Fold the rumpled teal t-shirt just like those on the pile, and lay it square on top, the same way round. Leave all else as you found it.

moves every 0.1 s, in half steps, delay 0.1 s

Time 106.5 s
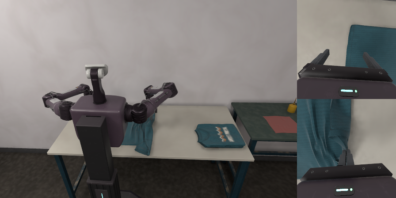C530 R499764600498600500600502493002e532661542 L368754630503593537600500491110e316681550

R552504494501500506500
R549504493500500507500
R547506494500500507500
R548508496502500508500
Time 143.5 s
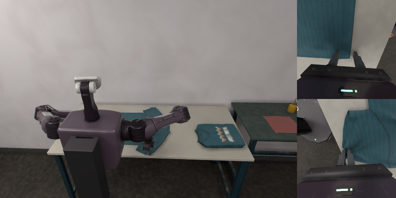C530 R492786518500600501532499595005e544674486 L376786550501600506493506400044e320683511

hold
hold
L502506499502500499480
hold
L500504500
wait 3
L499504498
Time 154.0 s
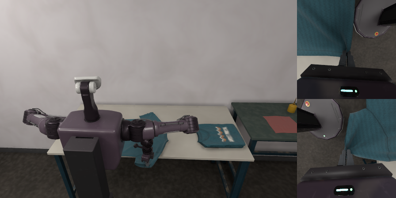C530 R491781486500600500532500595002e553677464 L373782519500600500493500400003e308681499

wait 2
R499486503 L500492500
R500470509 L499484503
R502456515 L500478507
R504448519501502497500 L499474510
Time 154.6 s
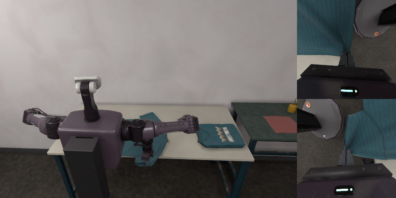C530 R491776488499600500532500595002e554675463 L373779520500600500493500400003e308680499

R503446526 L499472510498502501500
R503448533 L498472513
R500450537 L500476516
R502454540 L501480518498500501500
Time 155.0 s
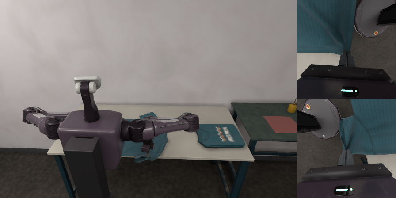C530 R492765495500600500533500594002e554673464 L373774522500600500492500400003e308679499

R502460545498500501500 L500484521496500500500
R501466550496500500500 L499486522493500500500
R500472553e486478540 L499490522493500500500e515488519
R503476554497500499500e485468538 L501490522494500501500e517486522
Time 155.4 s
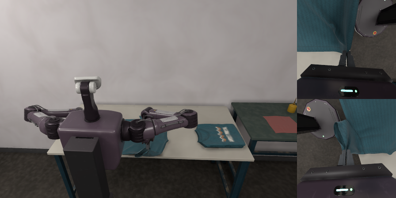C530 R492757507500600498533502594002e552668471 L373770528500600495492495400003e311676502

R503480554498500501500e481462539 L500490521494500501500e517488522
R500480553498500501500e477458541 L500490521496500500500e516486521
R501480555497500499500e475462542 L500492521496500500500e517486518
R501484557496500500500e475474542 L500494521493500500500e521488520
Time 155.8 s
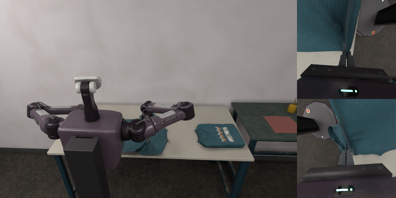C530 R493752519500600496533504594002e547660479 L373769533499600491492491401003e314673506

R501490559e476486539 L500496523493500500500e520488523
R502492561498500501500e473490541 L501496525494500501500e523486524
R504498560497500499500 L501498522494500501500e524484526
R502502561497500499500 L503500521493500500500e533480525
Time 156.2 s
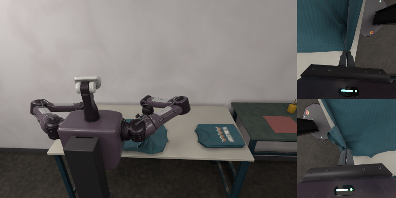C530 R493751531500600493533507594002e543657486 L373768538499599486493486401003e317671510

R501508559497500499500 L502502524491500500500e533478530
R501512559498500501500 L501504527491500500500e537486529
R502520556497500502500 L501508525491500500500e534496527
R504522555 L500510523492500502500e535504526
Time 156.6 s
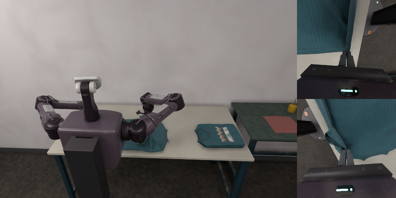C530 R494754547499599490533510594002e534657497 L374769545499598478493478403003e325667516

R503526554497500499500 L500512521492500502500e537510525
R501528550 L499512519491500500500e536510523
R500530548497500499500 L500510521493500500500
R502532547 L500512521493500500500
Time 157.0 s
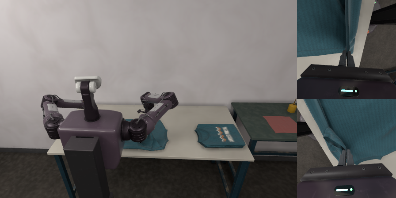C530 R494761559499599487533512594002e525661506 L374772550498596472493472404003e332668521

R502532547498500501500 L500514521491500500500
R502534547498500501500 L500514521491500500500
R503538546497500499500 L499514519491500500500
R506540543 L499516514489500501500
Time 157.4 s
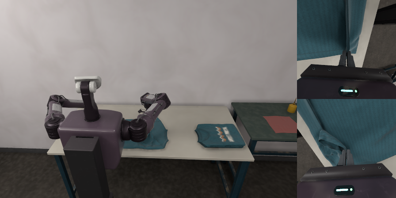C530 R495769570499599484533515593002e513668514 L374776555498594465493465407003e341672525

R503542537497502499500 L499518514489500501500
R503542533 L501518513492500502500
R501534527500500500500 L503514510494500501500
R501524518 L501510502496500500500
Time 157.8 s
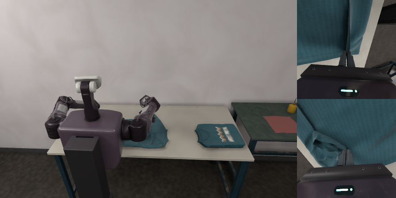C530 R496777577499598482533517593002e500676519 L374779558497591459493459409003e350675527

R499510505 L500502500e529504506
hold
L500498496
hold
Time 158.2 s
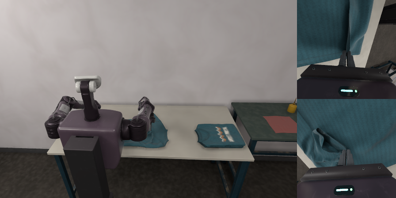C530 R496780580499599483533516593002e491683520 L374780559497591458493458410003e354676528

hold
hold
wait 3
R500498493 L501500497498500501500
R500500496504500500500 L500504500496500500500
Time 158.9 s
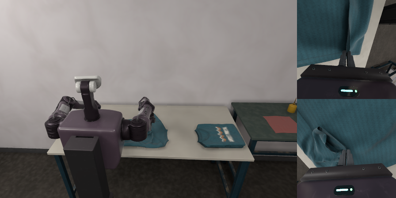C530 R496780580499599483533516593002e491683520 L374781559497591458493458410003e355677529

R499504498506498499500 L500508504493500500500
R502506499507498500500 L500506507492500502500
R499508498509500500500 L499506505492500502500
R501504502509500500500 L505502504e580558491
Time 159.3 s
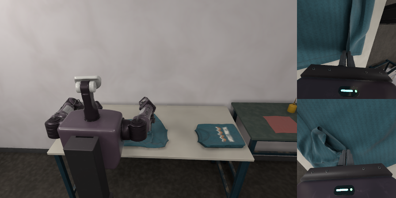C530 R495781581499599487532513594002e494682519 L374782561497588453494453412003e364681529

R500502500507500500500 L509498500499500498500e554544490
R497500499505500501500
hold
R499498494502500499500
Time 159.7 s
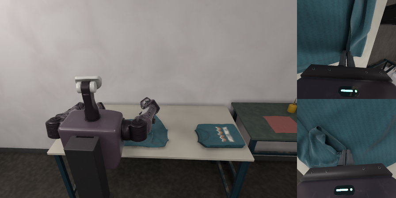C530 R496782582499600492532508594002e499681518 L375783563497587451493451413003e374689528

hold
L500496491
hold
hold
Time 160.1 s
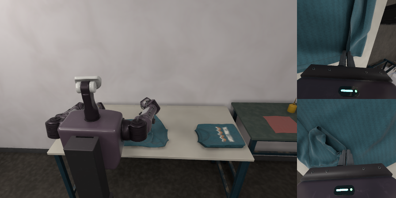C530 R496783582500600493532507594002e500681518 L375783563497587451494451413003e374689528

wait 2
R498498492
R499498489
R500496491
hold
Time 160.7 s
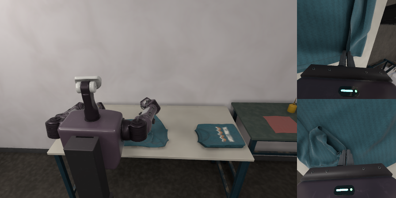C530 R495782582499600493532507594002e501680518 L375783563497587451494451413003e374689528

L500498491
hold
hold
R499498494500500500518 L500496491500500500513
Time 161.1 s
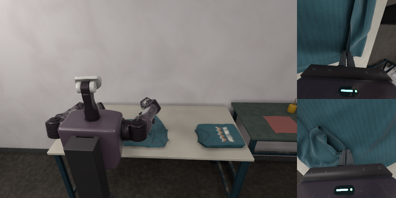C530 R495782582499600493532507594002e501680518 L375783563497587451494451413003e374689528

hold
hold
hold
hold
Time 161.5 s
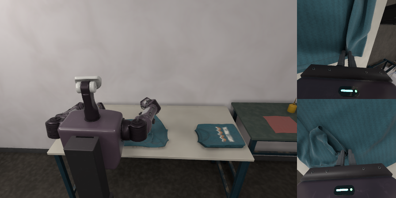C530 R495782582499600493532507594020e501680518 L375783563497587451494451413016e374689528

hold
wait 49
R501494502502500499500 L500496496502498499500
R501490506504500500500
R501492502
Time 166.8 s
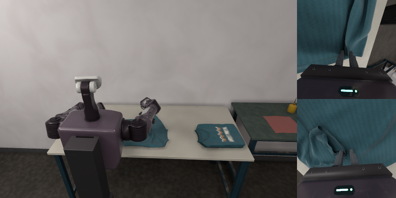C530 R496782583500600494532506594020e501680518 L375783563498587451494451413016e374689528

hold
R500498496
hold
hold
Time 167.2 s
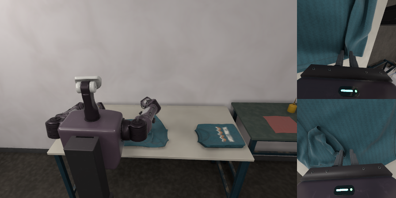C530 R496781584499600495532505594020e501680518 L375783563498587451494451413016e374689528

hold
hold
R499498494502500499500 L494504485504500500500e462486506
R500498496 L495502491513500499500e419470507
R498496501502500499500 L497494506525502499500e397460501
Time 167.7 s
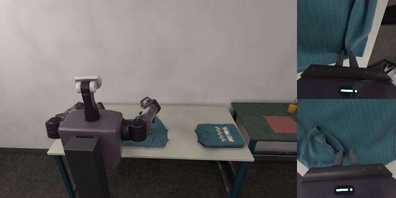C530 R496782584500600495532505595020e501680518 L375784563498589454494454412016e364685529

R499494505504500500500 L497492515531502498500
R498492508504500500500 L502496524531502498500
R502484512504502500500 L504494535531500498500
R503472510504500500500 L504482535529500498500
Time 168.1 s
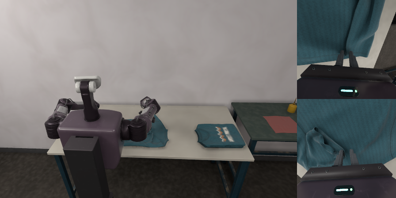C530 R495781586500600497532502595020e500680518 L375783567498596472493472404016e349679527

R506460499504500500500 L498470524527500499500
R506454483 L492454509522500499500e454464485
R507452468 L487440498515500498500
R507452464 L485432497511500499500
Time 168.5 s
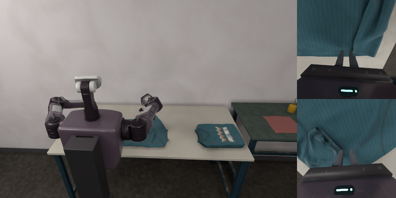C530 R496773587500600500533500595020e506674517 L374777573499600492493492401016e337673523

R508452466 L485432497509500500500
R510448469500506500500 L485434497507494500500
R510444469500510500500e529464481 L485436495504486500500
R510442469500516500500 L488438491502478499500e489462488
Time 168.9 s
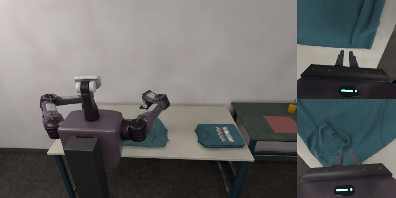C530 R498761579500600501535499594020e519664511 L370760573500600500496500400016e327665517

R511438471500522500500 L492436491500472500500e498452492
R513438474500522500500 L493438492500470500500e500456493
R517442477498522501500e512470484 L491446489500472500500e498468492
R513450483498518501500e506470490 L492454491500478500500e500474493
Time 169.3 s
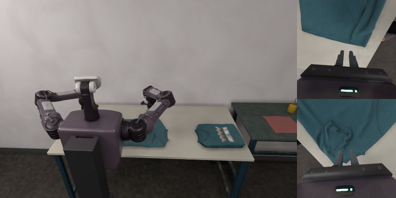C530 R501749574501600501547499588020e525658506 L369749571500600501515501401016e325657515

R508464486500512500500e500476493 L496468489498484501500e503480498
R504484491 L499484494e505490501
R502494496 L501494497500498500500e507498505
hold
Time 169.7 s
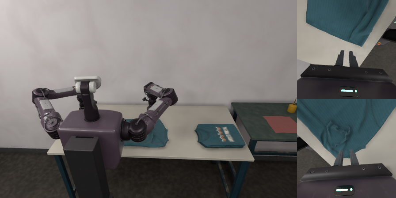C530 R503741572501600501556499583020e527653503 L368741570500600500527500404016e324652513

hold
hold
hold
R499498498
hold
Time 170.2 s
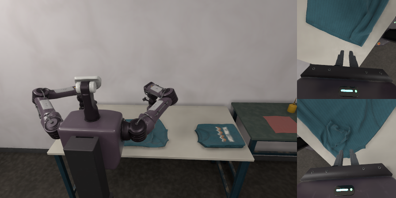C530 R503741572501600501556499583020e527653503 L368741570500600500527500404016e324652513

hold
hold
B502500500
B506500502
B513499504
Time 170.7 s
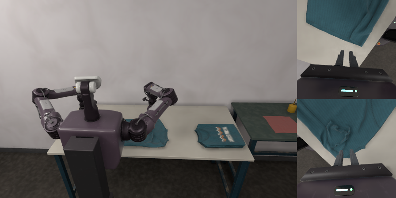C530 R503741572501600501556499583020e526653505 L368741570500600501527501404016e324652514

B521499506
B528499507
B533499509
R500500500 B537499510
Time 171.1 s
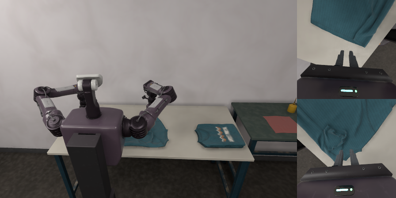C530 R501741582500600501554499584020e526653514 L367741577500600501528501404016e324652520

B540498511
B542498511
B544498512
B544499512
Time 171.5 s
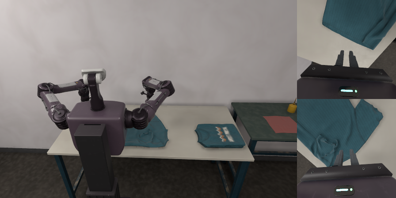C530 R498742602501600501551499586020e525653534 L364741593500600500532500405016e323652534

B543499512
B541499511
B538498510
B533498509
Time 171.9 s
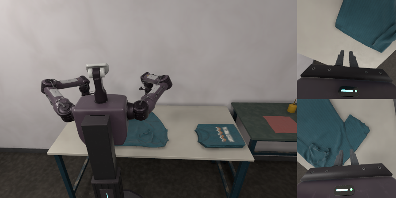C530 R494742624501600501548499588020e524653557 L360742610500600500535500406016e321652549

B527499508
B521499506
B515499504
B508500502
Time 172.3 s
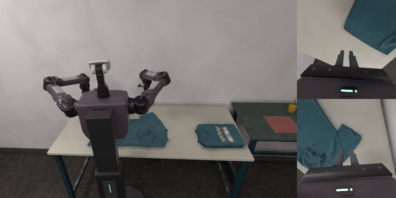C530 R491742638500600501546499589020e522653572 L357741621500600500537500407016e320652559

hold
hold
hold
hold
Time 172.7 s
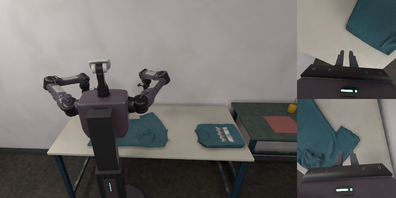C530 R491741640500600501546499589020e522653574 L357741622500600501538501407016e319652560

hold
hold
hold
hold
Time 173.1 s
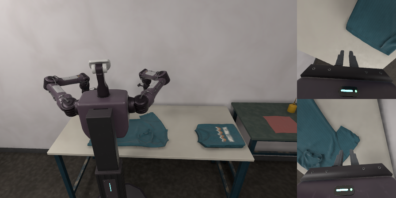C530 R490742640500600501546499589020e522653574 L357741623500600500538500407016e320652561

hold
hold
R503510501502494499535 L508508502500506500530
R506524506502486499500 L518522508500512500500
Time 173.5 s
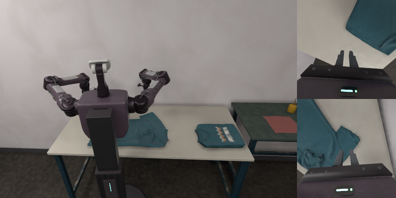C530 R491742640501600501545499589020e522653574 L357741623500600501537500407016e320652561

R510536513502478499500 L530536513500516500500
R513542518504472500500 L535544517500520500500
R513546518506470499500 L539546517500524500500
R514546520505470497500 L538546515500524500500
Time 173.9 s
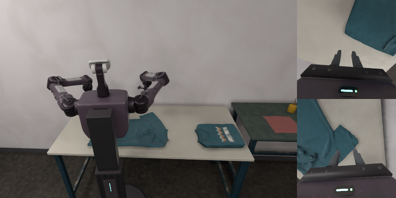C530 R492749643501600503531497595050e521656576 L362749626500600500526500403040e325655566

R512544521505470497500 L540546514500524500500
R510544522506470499500 L541546516502524499500
R512546521506470499500e486538512 L539546517502524499500
R514544520506472499500 L537544516500522500500
